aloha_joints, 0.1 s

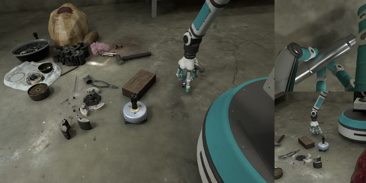R joints 77 70 80 0 30 -48, 185 -564 36, 0 0 -100, 87 -50 0, 18, tips 0 -19 146, 95 -31 143, 7 14 144, -7 14 144, -89 -29 145. Torso joints 70. Camera 513 219 686, -4 -74 -67, -99 10 -5
[1.352, 1.222, 1.404, 0.003, 0.516, -0.831, 0.11, 0.000, -0.019, 0.146, 0.095, -0.031, 0.143, 0.007, 0.014, 0.144, -0.007, 0.014, 0.144, -0.089, -0.029, 0.145, 0.070]

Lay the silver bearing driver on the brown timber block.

[1.350, 1.196, 1.421, 0.003, 0.526, -0.829, 0.02, 0.000, 0.007, 0.128, 0.095, -0.031, 0.143, 0.006, -0.007, 0.133, -0.007, -0.004, 0.135, -0.089, -0.029, 0.145, 0.070]
